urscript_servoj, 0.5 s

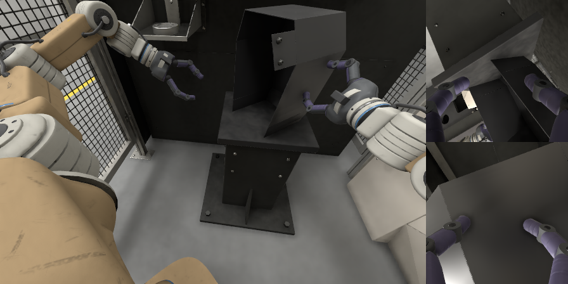R joints 106 -14 -75 50 -9 -8 -83, 659 241 669, 54 84 -7, -39 17 -90, 65, tips 0 -41 146, 0 41 146. L joints 125 96 -77 84 -70 33 -70, 481 544 590, 66 -45 -60, 75 48 46, 68, tips 0 42 146, 0 -42 147. Torso joints 6. Head 53 44. Camera 198 68 864, 43 57 -70, 80 -60 0
servoj([1.8550, -0.2434, -1.3091, 0.8770, -0.1630, -0.1383, -1.4401]) # right
rq_move(123) # right
set_thumb([0.000, -0.041, 0.146]) # right
set_index([0.000, 0.041, 0.146]) # right
servoj([2.1737, 1.6836, -1.3461, 1.4706, -1.2263, 0.5717, -1.2150]) # left
rq_move(118) # left
set_thumb([0.000, 0.042, 0.146]) # left
set_index([0.000, -0.042, 0.147]) # left
set_torso([0.006])
set_head([0.9258, 0.7683])

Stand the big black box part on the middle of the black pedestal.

servoj([1.8493, -0.2513, -1.3125, 0.8664, -0.1462, -0.1305, -1.4482]) # right
rq_move(126) # right
set_index([0.000, 0.039, 0.147]) # right
servoj([2.1634, 1.6989, -1.3559, 1.4559, -1.2070, 0.5960, -1.2380]) # left
rq_move(116) # left
set_thumb([0.000, 0.043, 0.146]) # left
set_index([0.000, -0.043, 0.147]) # left
set_head([0.9261, 0.7698])
